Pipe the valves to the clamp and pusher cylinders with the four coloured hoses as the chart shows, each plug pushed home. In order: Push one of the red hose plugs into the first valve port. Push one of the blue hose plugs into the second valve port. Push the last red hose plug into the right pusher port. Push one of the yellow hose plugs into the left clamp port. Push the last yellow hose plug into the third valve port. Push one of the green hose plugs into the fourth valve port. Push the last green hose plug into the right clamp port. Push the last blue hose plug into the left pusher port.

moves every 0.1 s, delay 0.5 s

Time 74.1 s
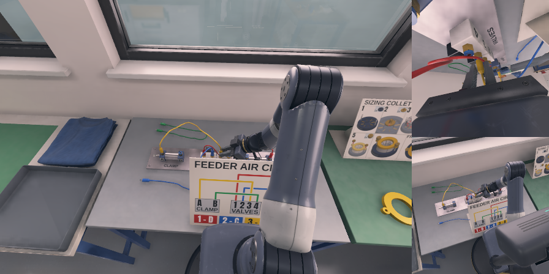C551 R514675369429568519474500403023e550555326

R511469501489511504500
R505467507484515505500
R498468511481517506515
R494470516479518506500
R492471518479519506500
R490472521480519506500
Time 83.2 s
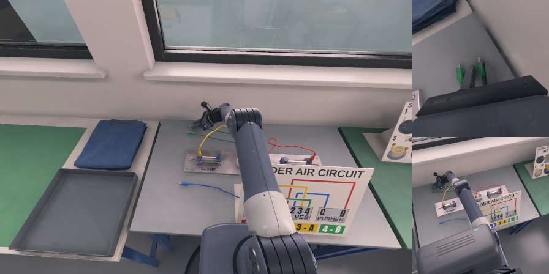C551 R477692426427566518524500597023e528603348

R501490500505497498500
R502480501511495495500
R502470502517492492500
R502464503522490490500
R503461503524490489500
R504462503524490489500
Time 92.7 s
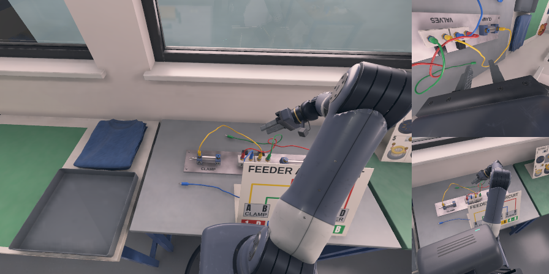C551 R558643378432573511427434483039e567547312

R486512526481520506500
R487518525480520505500
R488522523480520505500
R488526521481520505500
R489530517481520505500
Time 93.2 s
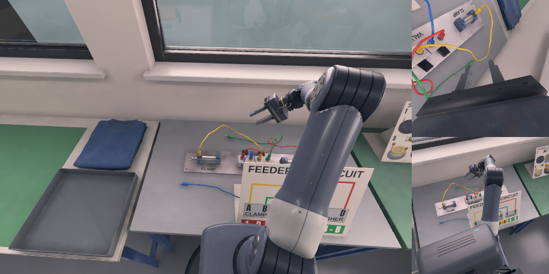C551 R549642393429570511437431535039e564553320

R492534513480519505500
R494536509480519505500
R495538506480519505500
R493537502480519505500
R489535497480519505500
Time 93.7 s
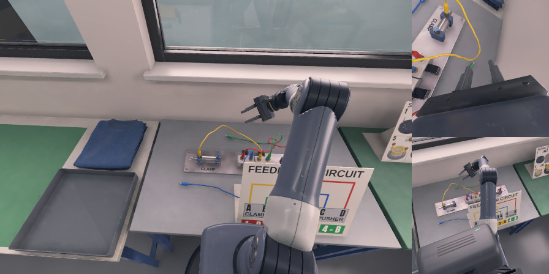C551 R541654406427567512465448578039e562566331

R487529494482516504500
R488519494487512503500
R492510495492507502500
R496503497497503501500
hold
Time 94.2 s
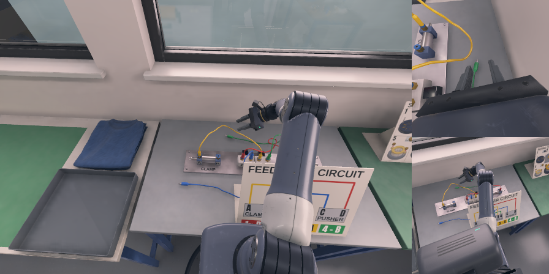C551 R538673410425565512497478598039e563581339

hold
hold
hold
R497507498500503500490
R495515498500506500484
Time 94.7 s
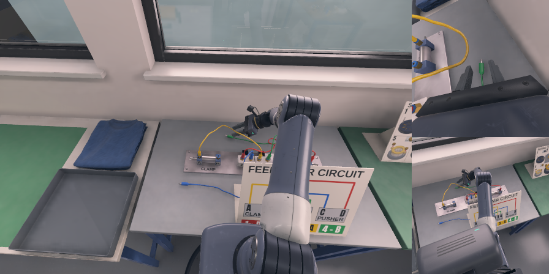C551 R533682408424564513517500598039e561586341

R493517498500506500500
R493516499500504500500
R495513500
R497508500
R498503499
R499501499
hold
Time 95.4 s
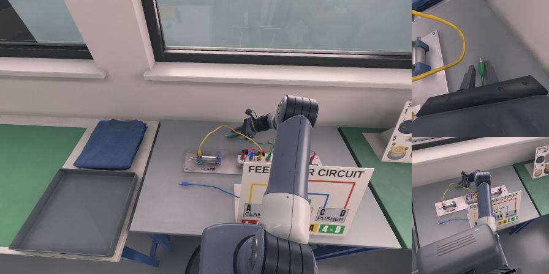C551 R531688408425564518523500597023e560587342

R500499499501500500477
hold
hold
hold
hold
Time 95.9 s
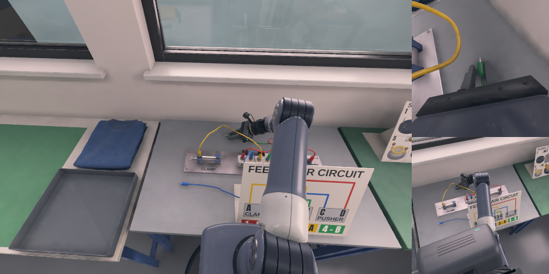C551 R529692408426564519525500597023e559589343

hold
R508493503501498496500
R516484507503496491500
R520472509505493485500
R519463508506491481500
R512456504506490478500
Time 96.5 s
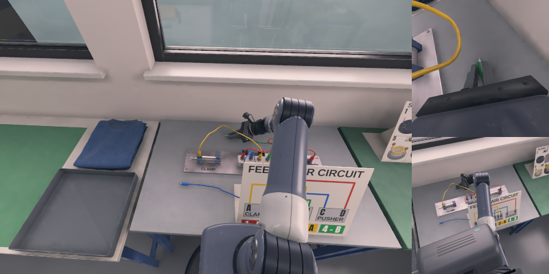C551 R529692408426564519525500597014e559589343

R504454499507490477500
R497453494507490478500
R493454490507491478500
R488456486507491478500
R483461481507490479500
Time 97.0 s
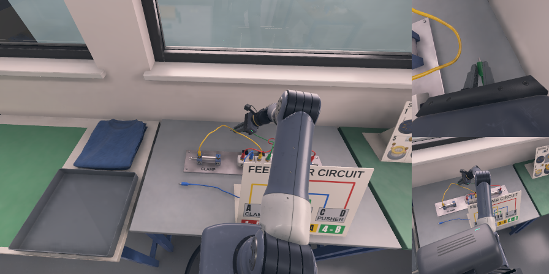C551 R537681412438577518514488598014e558579339

R480465476507490479500
R478469471507490479500
R477477468507489479500
R476485465507488478500
R478496464506487478500
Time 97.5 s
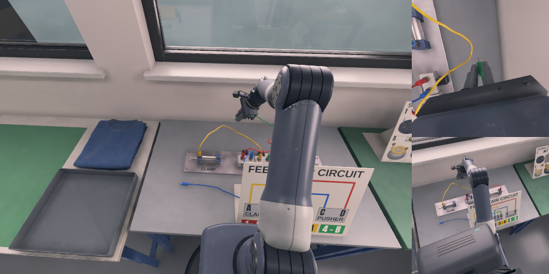C551 R536658409468592521491475596014e545553325

R482508464505486479500
R486521466505485480500
R489530469504485482500
R491535471503485484500
R493537474502484485500
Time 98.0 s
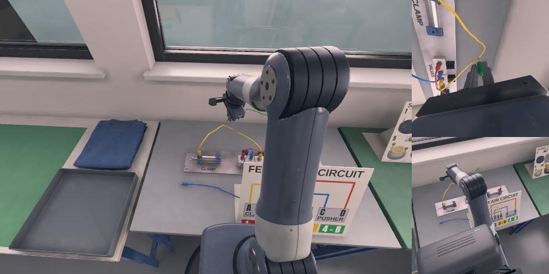C551 R522641393504594534457471586014e531536304

R495535479502484486500
R496532483503484488500
R497524488503487491500
R498515493502491494500
R499507497501495497500
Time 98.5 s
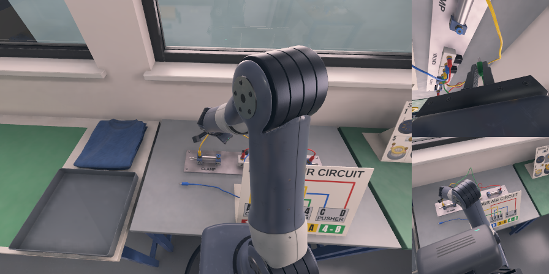C551 R514653375526585546427485567014e520536300

hold
hold
hold
hold
hold
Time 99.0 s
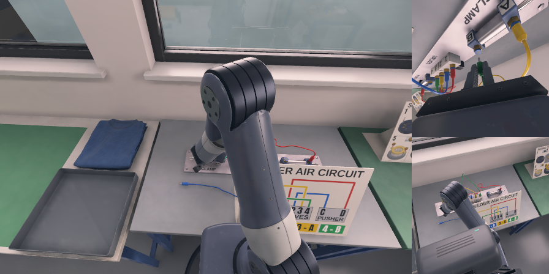C551 R511669367529577556412499547014e509544308

hold
R503499500
hold
hold
hold
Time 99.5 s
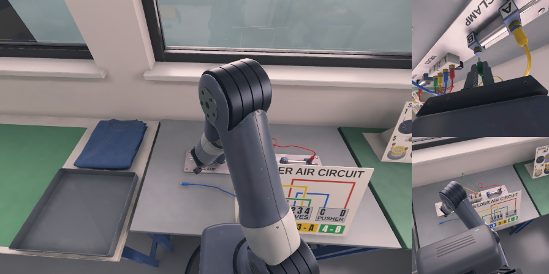C551 R511670366528577558410500544014e509544308

R500502499
R500504500499500499500
R500504500
R500504500
R501505500
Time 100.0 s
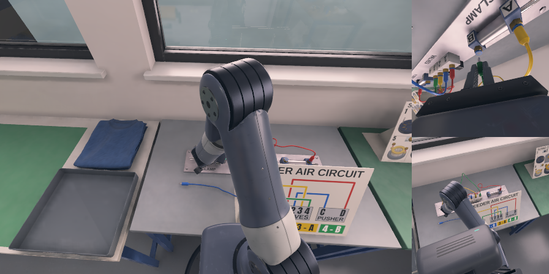C551 R512670367528577558410500545014e509544309

R501506500
hold
R501503499499500501500
hold
hold
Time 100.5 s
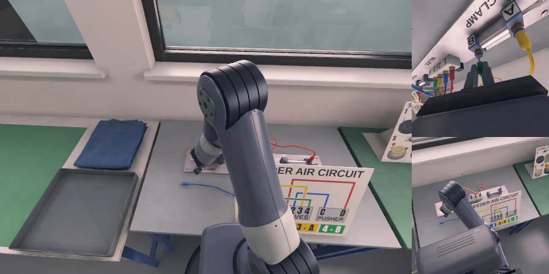C551 R511672367529577557410501545014e508546310

R501496499
R501490499
R501491499
R501496499
hold
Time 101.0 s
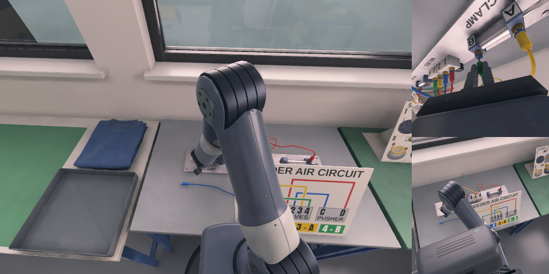C551 R511672367529577557411501545014e507547311

hold
hold
hold
hold
hold
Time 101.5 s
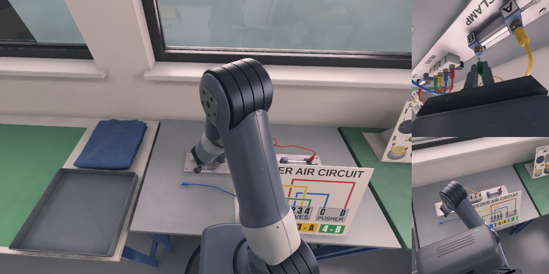C551 R511670367529577557410501545014e509544309

R500501500501500500500
R499503500
R499504500
R500504500
R500506499
R501506499
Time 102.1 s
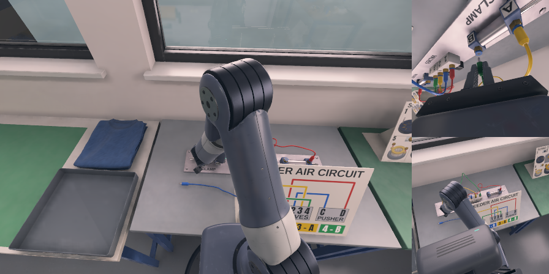C551 R511670367529577557410501545014e509544309

R501503500
R501501500
hold
hold
R501506500
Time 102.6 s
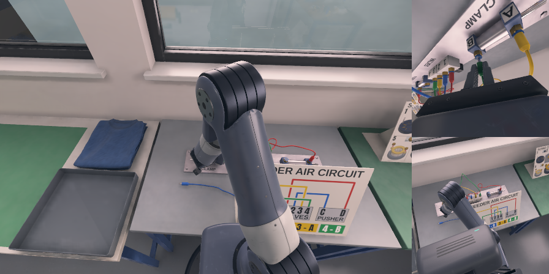C551 R511673367529577557410501545014e507546311

R501511500
R501512501499500501500
R502511501498500501500
hold
hold
R501502500499500500500
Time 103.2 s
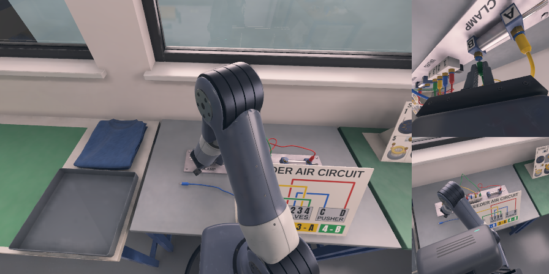C551 R511673367529577557410501545014e507548312

R501499500500500500500
R501498500
hold
hold
hold
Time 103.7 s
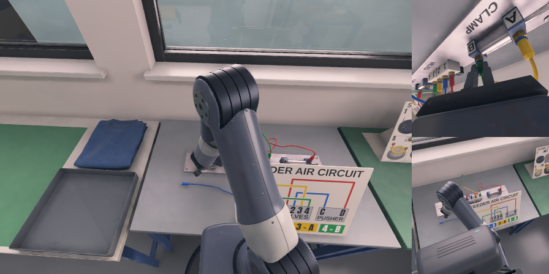C551 R511676367529577557411500545014e506549314

R501499499
hold
R501499499500500500500
hold
hold
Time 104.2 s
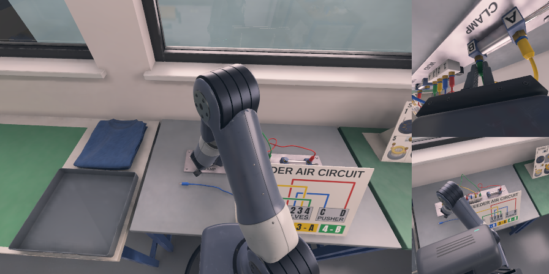C551 R511676367529577557411501545014e506549313

hold
hold
hold
R501499499500500500511
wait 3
R500498498
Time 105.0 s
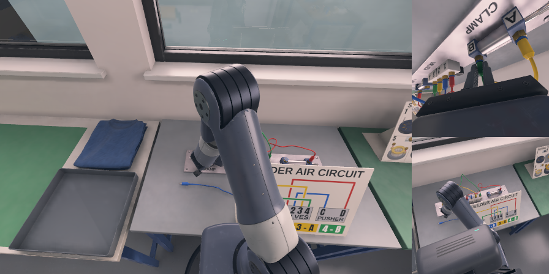C551 R511676367529577557411500545014e506549313

R498490494
R495480490500501501500
R492475488497505505500
R491475487494508509500
R489477487493510512500
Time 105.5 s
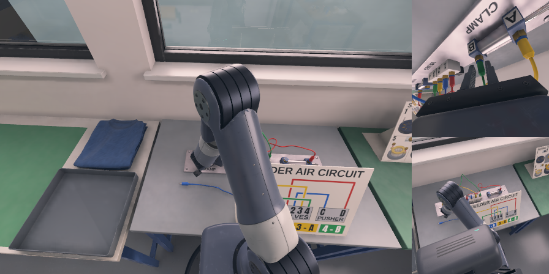C551 R511676367529577557411501545025e506549313

R486480487492511514515
R483482487491511516500
R481483487490510517500
R479486485489510518500
R476489484488510519500
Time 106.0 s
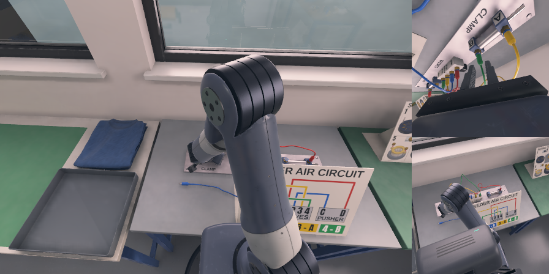C551 R507664361526582550415495552025e510540303

R474494483487510520500
R473501483486510521500
R472507484485510521500
R474513485485510521500
R476520485484511521500
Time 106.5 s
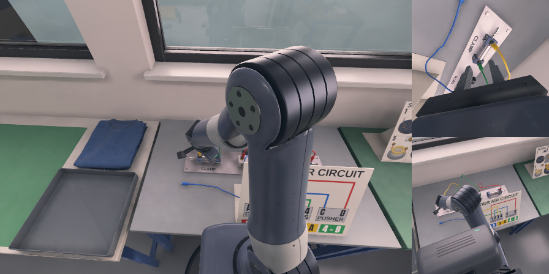C551 R496655354506595530431482570040e518532292

R478526487484511521500
R481531489484511521500
R486533491485512520500
R491535493486513520500
R495534495488513520500
